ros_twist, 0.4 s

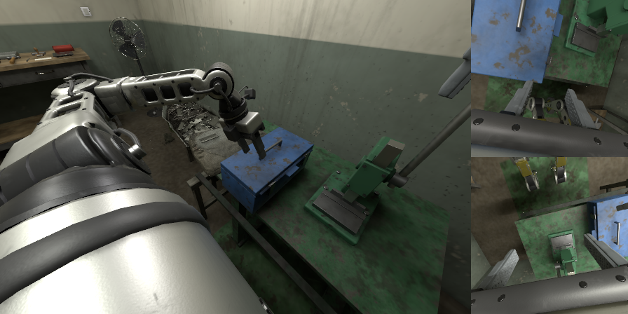R 341 -21 566, 0 0 -100, 0 100 0, 110. L 364 281 312, 28 -30 -91, 0 -95 32, 55. Camera 95 62 614, 49 54 -69, 74 -67 0

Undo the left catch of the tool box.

right_twist: {linear: {x: 0.000, y: 0.000, z: 0.000}, angular: {x: 0.00, y: 0.00, z: 0.00}}
right_gripper: {position: 0.110}
left_twist: {linear: {x: 0.053, y: -0.037, z: -0.072}, angular: {x: -0.11, y: 0.41, z: 0.93}}
left_gripper: {position: 0.055}
